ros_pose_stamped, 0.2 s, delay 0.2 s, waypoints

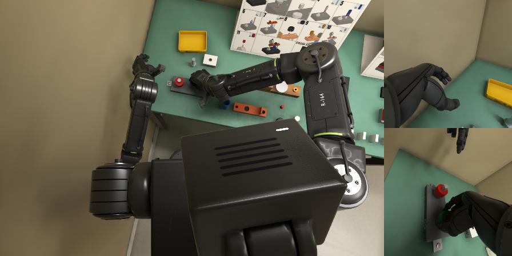R 431 30 54, 0 0 -100, 76 65 0, 24, tips 17 20 104, 21 56 104, 2 58 104, -9 34 52, -18 33 47. L 492 201 145, 44 -38 -82, -66 -75 0, 44, tips 13 -11 104, 20 -68 105, 5 -67 105, -8 -34 55, -18 -33 51. Base. Camera 119 62 1004, 15 0 -99, -2 -100 0
right_pose: {position: {x: 0.4315, y: 0.0302, z: 0.0537}, orientation: {x: 0.421, y: 0.907, z: -0.001, w: 0.001}}
right_gripper: {position: 0.0242}
right_thumb: {thumb_x: 0.0172, thumb_y: 0.0203, thumb_z: 0.1039}
right_index: {index_x: 0.0208, index_y: 0.0556, index_z: 0.1044}
right_middle: {middle_x: 0.0022, middle_y: 0.0585, middle_z: 0.1043}
right_ring: {ring_x: -0.0086, ring_y: 0.0337, ring_z: 0.0522}
right_little: {little_x: -0.0179, little_y: 0.0332, little_z: 0.0468}
left_pose: {position: {x: 0.4922, y: 0.2006, z: 0.1455}, orientation: {x: 0.892, y: -0.336, z: 0.285, w: 0.106}}
left_gripper: {position: 0.0439}
left_thumb: {thumb_x: 0.0127, thumb_y: -0.0111, thumb_z: 0.1043}
left_index: {index_x: 0.0196, index_y: -0.0678, index_z: 0.1050}
left_middle: {middle_x: 0.0054, middle_y: -0.0674, middle_z: 0.1048}
left_ring: {ring_x: -0.0082, ring_y: -0.0337, ring_z: 0.0553}
left_little: {little_x: -0.0178, little_y: -0.0327, little_z: 0.0506}
base: {forward: 0.0000, left: 0.0000, turn_left: 0.000}

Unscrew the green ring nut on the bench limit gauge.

right_pose: {position: {x: 0.4336, y: 0.0286, z: 0.0554}, orientation: {x: -0.108, y: 0.994, z: 0.004, w: 0.001}}
right_gripper: {position: 0.0119}
right_thumb: {thumb_x: 0.0101, thumb_y: 0.0332, thumb_z: 0.1000}
right_index: {index_x: 0.0190, index_y: 0.0528, index_z: 0.1039}
right_middle: {middle_x: 0.0052, middle_y: 0.0535, middle_z: 0.1028}
right_ring: {ring_x: -0.0085, ring_y: 0.0336, ring_z: 0.0490}
right_little: {little_x: -0.0178, little_y: 0.0342, little_z: 0.0441}
left_pose: {position: {x: 0.4934, y: 0.2010, z: 0.1448}, orientation: {x: 0.892, y: -0.335, z: 0.284, w: 0.106}}
left_gripper: {position: 0.0440}
left_thumb: {thumb_x: 0.0128, thumb_y: -0.0106, thumb_z: 0.1043}
left_index: {index_x: 0.0196, index_y: -0.0680, index_z: 0.1050}
left_middle: {middle_x: 0.0053, middle_y: -0.0675, middle_z: 0.1048}
left_ring: {ring_x: -0.0082, ring_y: -0.0338, ring_z: 0.0551}
left_little: {little_x: -0.0176, little_y: -0.0327, little_z: 0.0507}
base: {forward: 0.0005, left: 0.0002, turn_left: 0.000}
